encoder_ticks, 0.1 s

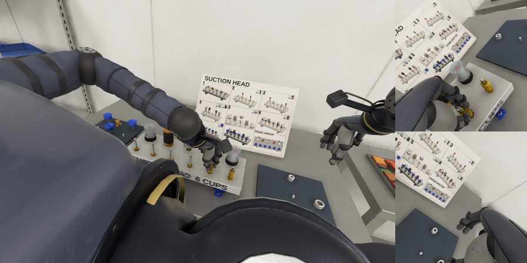R joints 124 89 -115 112 78 -65 26, 489 -443 206, 0 0 -100, 100 -2 0, 52, tips 15 13 124, 24 80 126, 6 80 126, -10 40 66, -21 39 60. L joints 91 4 -103 107 47 -74 94, 439 -135 87, 0 -5 -100, -93 36 -2, 8, tips 16 -35 124, 24 -57 126, 6 -59 125, -10 -43 56, -22 -42 51. Torso joints 704. Base. Camera 20 -189 489, 81 21 -55, 30 -95 8
3462,3061,742,3317,2940,1310,2348,52,15,13,124,24,80,126,6,80,126,-10,40,66,-21,39,60,3079,2088,880,3270,2587,1208,3115,8,16,-35,124,24,-57,126,6,-59,125,-10,-43,56,-22,-42,51,704,0,0,2048

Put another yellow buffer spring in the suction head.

3462,3060,742,3316,2940,1309,2348,52,15,13,124,24,79,126,6,79,126,-10,40,66,-22,39,59,3079,2089,876,3269,2585,1211,3116,7,16,-34,124,24,-58,126,6,-60,125,-11,-43,56,-22,-42,51,704,0,0,2048
